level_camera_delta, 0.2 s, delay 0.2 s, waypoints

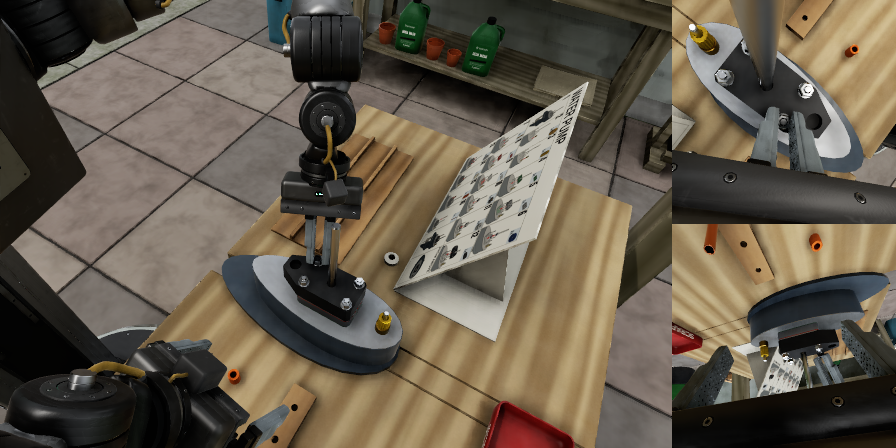R -85 476 158, 35 81 47, -80 0 60, 110. L 0 520 363, -3 90 -44, -100 0 8, 12. Base. Camera 1468, 4 77 63, 100 -5 0

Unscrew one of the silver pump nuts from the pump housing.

R500500500 L500500500500462500488 B500500500
